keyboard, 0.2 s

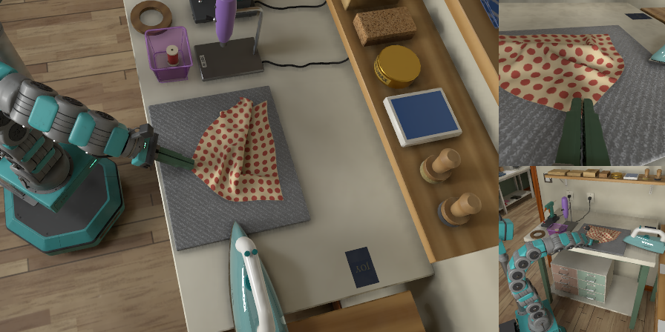R -47 1045 430, 86 50 -8, -10 0 -100, 2. Camera 1976, 9 92 38, 99 -10 0

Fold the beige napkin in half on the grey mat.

> d19 r18 w3 z3
